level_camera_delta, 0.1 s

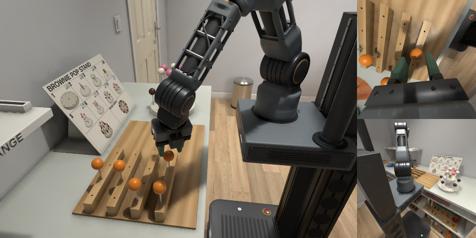R -31 396 520, -11 95 28, 94 1 35, 42. Base. Camera 539, -1 50 86, 100 1 0

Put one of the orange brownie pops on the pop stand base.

R500510500 B500500500
